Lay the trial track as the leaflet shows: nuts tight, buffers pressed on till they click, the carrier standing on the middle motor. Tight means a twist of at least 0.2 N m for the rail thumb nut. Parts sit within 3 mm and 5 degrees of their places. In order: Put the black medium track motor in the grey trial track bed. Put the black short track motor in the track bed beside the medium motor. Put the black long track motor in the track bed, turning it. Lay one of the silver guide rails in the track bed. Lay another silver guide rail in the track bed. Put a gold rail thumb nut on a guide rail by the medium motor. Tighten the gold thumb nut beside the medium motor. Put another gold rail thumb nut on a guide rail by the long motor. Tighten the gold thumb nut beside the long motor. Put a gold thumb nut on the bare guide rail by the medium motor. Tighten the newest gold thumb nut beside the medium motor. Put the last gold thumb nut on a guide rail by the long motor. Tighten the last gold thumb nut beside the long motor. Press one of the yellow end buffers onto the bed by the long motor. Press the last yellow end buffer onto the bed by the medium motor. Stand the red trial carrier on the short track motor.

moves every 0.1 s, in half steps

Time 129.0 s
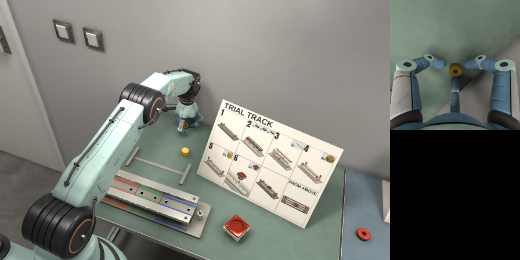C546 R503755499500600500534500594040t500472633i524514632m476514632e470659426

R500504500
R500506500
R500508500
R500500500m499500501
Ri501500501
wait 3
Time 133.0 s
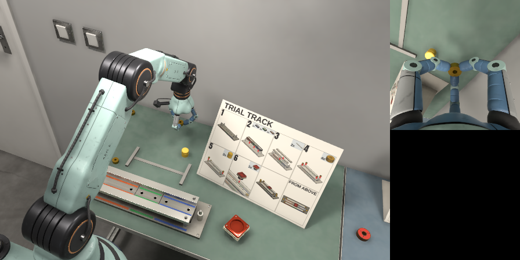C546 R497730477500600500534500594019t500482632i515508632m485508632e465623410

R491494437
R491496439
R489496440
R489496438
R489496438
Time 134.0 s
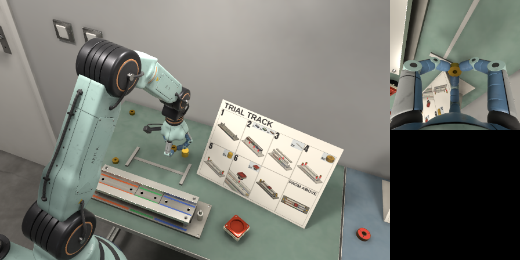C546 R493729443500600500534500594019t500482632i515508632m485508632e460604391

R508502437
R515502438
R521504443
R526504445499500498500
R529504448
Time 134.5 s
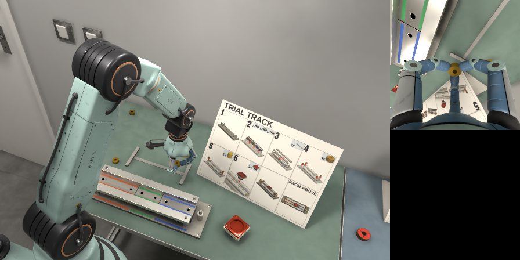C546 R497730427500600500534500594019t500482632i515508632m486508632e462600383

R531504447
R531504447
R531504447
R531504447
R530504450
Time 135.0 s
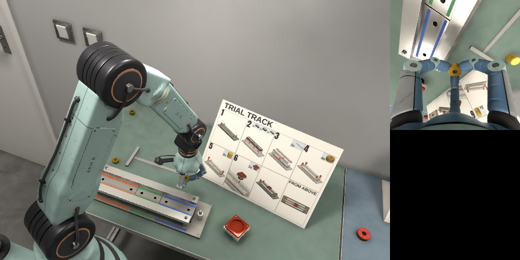C546 R505731412500600500534500594019t500482632i515508632m486508632e465599378

R527504453
R523506461
R518508469
R512508480
R508508488
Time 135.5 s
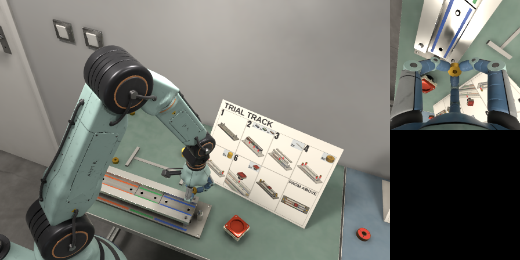C546 R511732403500600500534500594019t500482632i515508632m486508632e469599374

R504504494
hold
hold
hold
R501502502
R503504503
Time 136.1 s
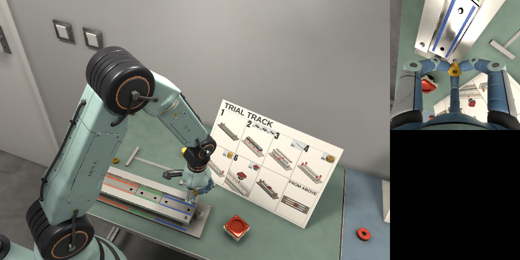C546 R512733402501600500534500594019t500482632i515508632m486508632e470599375

R503506503
R501508504
R501512504
R501512502
R500510500
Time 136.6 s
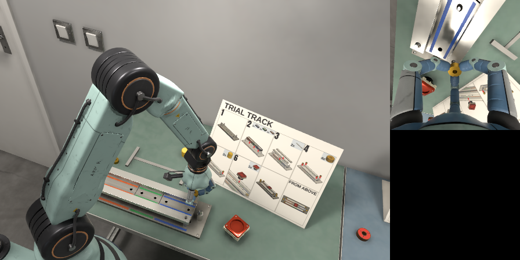C546 R512736403500600500534500594019t500482632i515508632m486508632e471601376

R499510498
R500510500
R500508500
R500506500
R500506500
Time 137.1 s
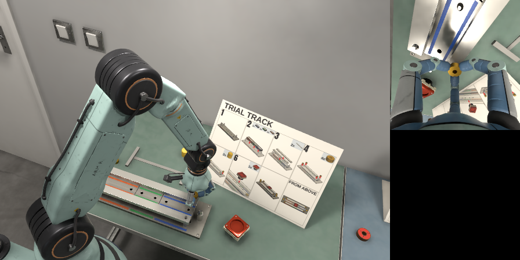C546 R512738403501600500534500594019t500482632i515508632m486508632e473602377

R500504500
R500502500
R500502500
R500502500
R500502500
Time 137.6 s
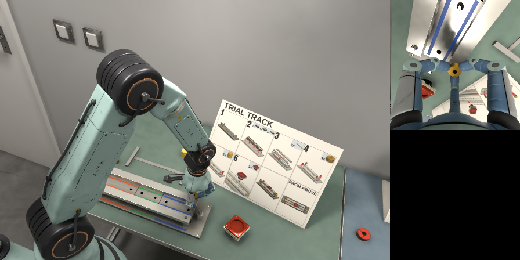C546 R512739403501600500534500594019t500482632i515508632m486508632e473603378

R500504500
hold
R500500500m506497497
hold
hold
hold
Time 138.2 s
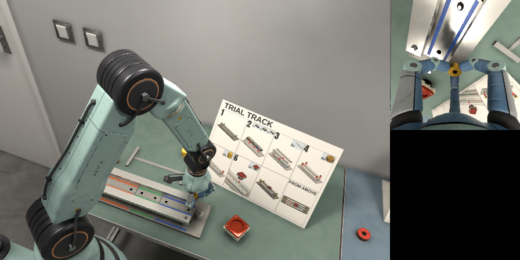C546 R512739403501600500534500594019t500482632i515508632m485508632e473603378

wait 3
R499500498
hold
R501500497
R501500497
hold
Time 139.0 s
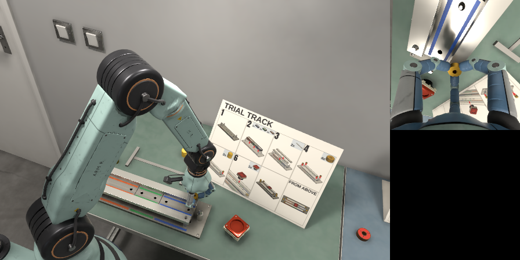C546 R512739402501600500534500594019t500482632i515508632m485508632e473603377

hold
R500502500
hold
R500504500
R500500500
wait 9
Ri495497497m505498497
hold
hold
hold
hold
hold
hold
hold
hold
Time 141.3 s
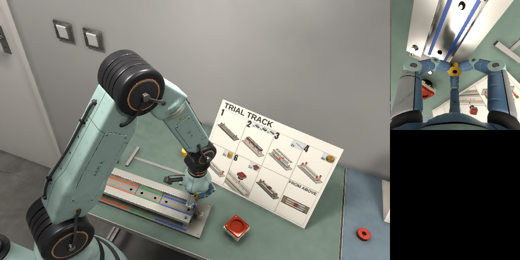C546 R512740402501600500534500594019t500482632i515508632m485508632e474603378

R498498501500504500500
R498498501500516500500
R500500500500526500500
R500500500500530500500
R498498501500532500500
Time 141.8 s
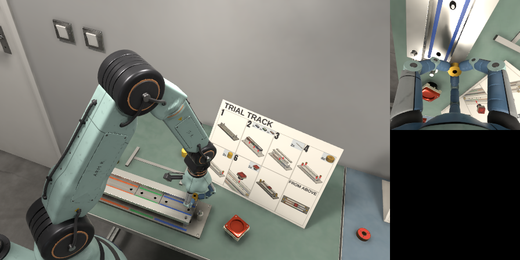C546 R512740402500600500549500587019t500482632i515508632m485508632e474603378

R498498501500532500500
R500500500500532500500
R500500500500530500500
R500500500500530500500
R500500500500530500500
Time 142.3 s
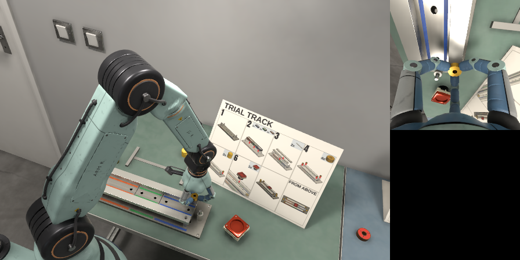C546 R512740402500600500572500569019t500482632i515508632m485508632e474603378

R500500500502532499500
R500500500502532499500
R500498500500530500500
R498500501500530500500
R498500501500530500500
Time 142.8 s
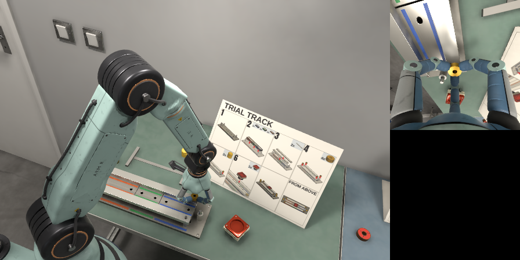C546 R512740402500600500589499546019t500482632i515508632m485508632e474603378

R500498500500530500500
R500500500500530500500
R500500500500532500500
R500498500500526500500
R500500500500514500500
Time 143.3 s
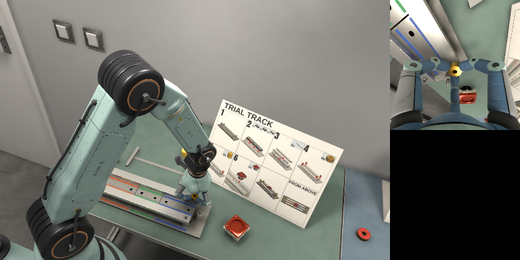C546 R512740402500600500598500519019t500482632i516508632m485508632e474603377

hold
hold
Ri494499497m504497497
R498500501500526500500
R498500501500560500500
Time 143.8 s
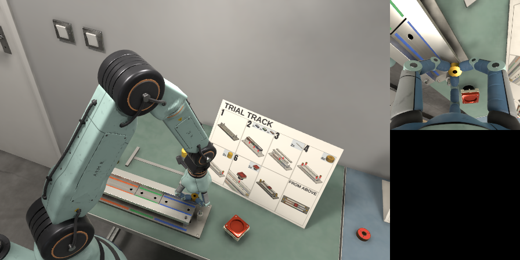C546 R512740402500600500600500510019t500482632i515509632m485508632e474603378

R500500500500576500500
R500500500500580500500
R500498500500580500500
R498498501500580500500
R498500501500580500500
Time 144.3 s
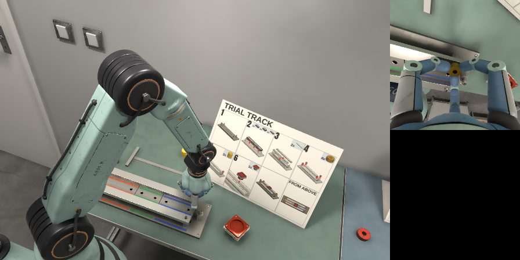C546 R512740402500600500580500440019t500482632i515509632m485508632e474603378

R500500500500580500500
R500500500502580499500
R498500501502580499500
R498498501500580500500
R500500500500580500500t500502498i495497496m505497497
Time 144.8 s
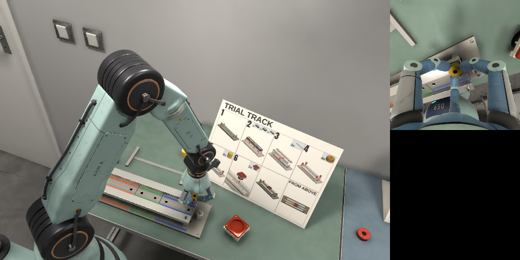C546 R512740402500600500517500401019t500482632i515509632m485508632e474603377

R500500500500580500500
R500498500500580500500
R501498502500578500500
R501500502500550500500
R501500502500522500500
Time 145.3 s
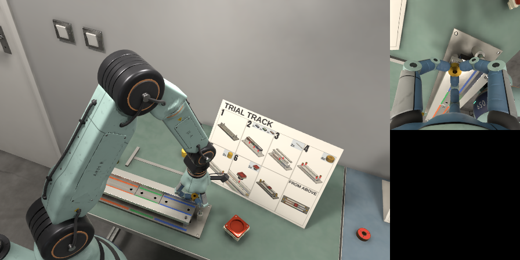C546 R512740402500600500452500412019t500482632i515508632m485508632e474603378

R500498500
hold
R500500500500500500500t500502499i495498498m504498498
Rt500501499i498499499m502499499
Rt500499500i501500500m499500500
Rt500497500i502501500m497501500
Rt500497500i503502500m497502500
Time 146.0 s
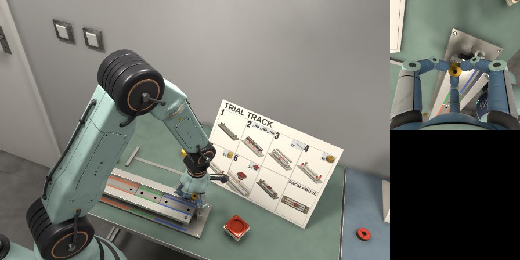C546 R512740402500600500450500413023t500480632i517509632m483509632e474603378

hold
Rm498502500
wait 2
Ri500501500
Rt500499500
Rt500499501
hold
R500500500500498500500
R500500500500480500500
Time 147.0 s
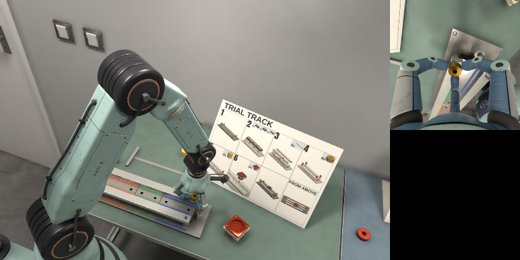C546 R512740402500600500451500413029t500477633i519511632m481511632e474603378

R500500500500456500500
R500500500500440500500
R502500499500438500500
R503500501500438500500
R501500502500440500500
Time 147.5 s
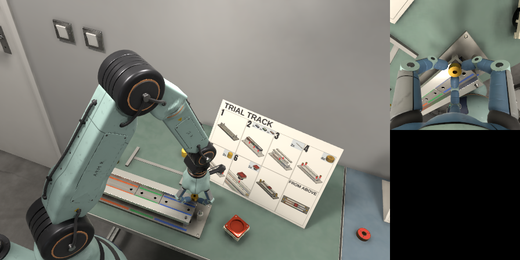C546 R512740402500600500499500400029t500477633i519511632m481511632e474603378

R500500500500440500500
R500500500500438500500
R500500500500438500500
R500500500500438500500
R499500498500440500500
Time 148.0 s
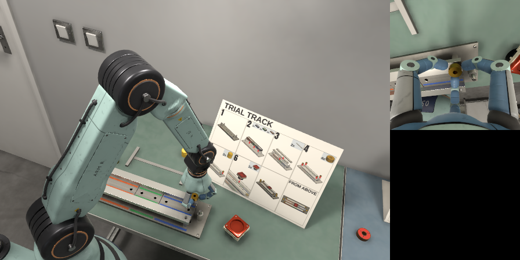C546 R512740402500600500554500416029t500477633i519511632m481511632e474603378

R499500498500438500500
R500500500500438500500
R501500502498440501500
R501500502498438501500
R502500499500438500500
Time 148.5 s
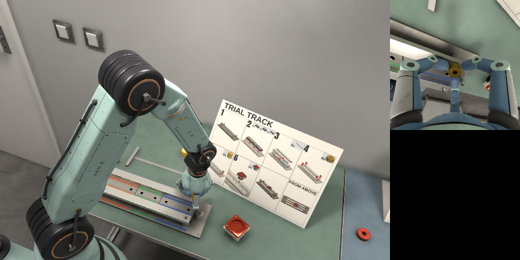C546 R512740402500600499592500460029t500477633i519511632m481511632e474603378

R502500499500440500500
R500500500500438500500
R498500501500438500500
R500500500500438500500
R500500500500440500500
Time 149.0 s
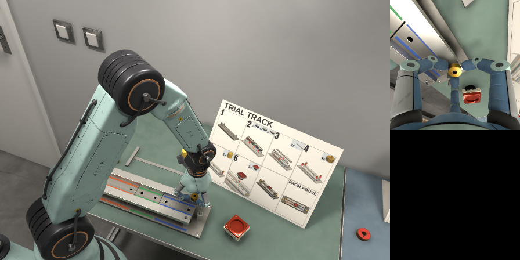C546 R512740402500600500599500517029t500477633i519511632m481511632e474603378

R499500498500440500500
R499500498500440500500
R500500500500438500500
R501500502500440500500
R501500502500438500500
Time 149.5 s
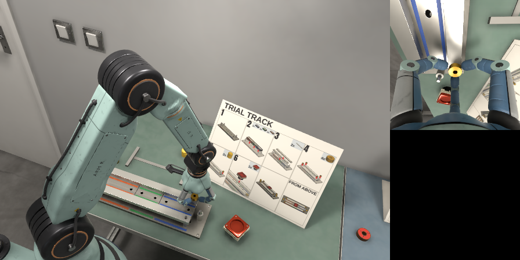C546 R512740402500600500573500568029t500477633i519511632m481511632e474603378

R498500501500440500500
R498500501500460500500
R500500500500484500500
hold
hold
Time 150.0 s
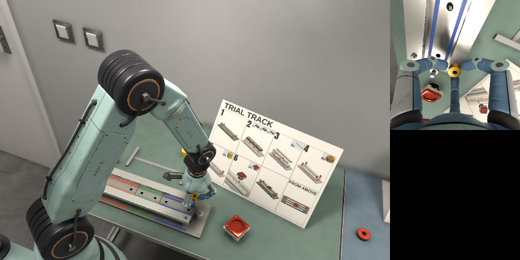C546 R512740402500600500550500587029t500477633i519511632m481511632e474603378

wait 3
Rt500505500i496498500m504498500
hold
Rt500505500i496497500
Rt500499500i496497500m500500501
Rt500500499i500499500m501500500
Rt500502498i497498498m504498498
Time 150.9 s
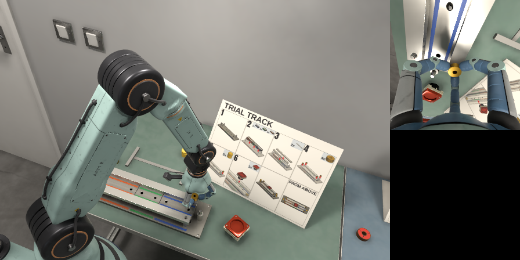C546 R512740402500600500550500587021t500481632i515509633m484509633e474603378

hold
hold
Ri497498498
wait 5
R500500500500512500500
R500500500500542500500
R500500500500568500500
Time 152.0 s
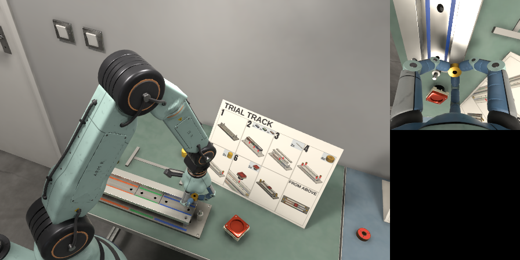C546 R512740402500600500567500574020t500481632i515508632m485510632e474603378

R500500500500578500500m503497498
R500500500500580500500t500503498i496499497m504497497
R500500500500578500500i495498497
R500500500500580500500m504497497
R500498500500580500500
